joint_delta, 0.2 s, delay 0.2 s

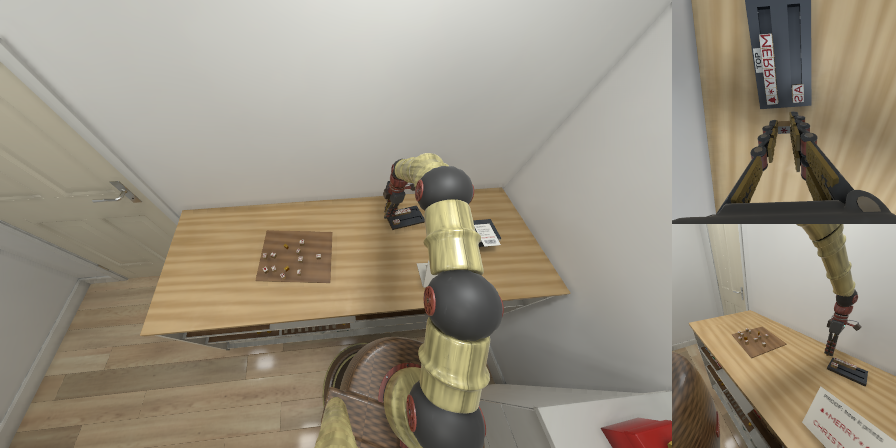R joints -11 48 25 60 1 48 -108, 746 141 933, -1 1 -100, -88 -48 1, 19. Torso joints 355. Base. Camera 50 213 1833, 53 14 -84, 26 -96 0

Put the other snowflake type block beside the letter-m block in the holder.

R578612431376494576407494 B500500500
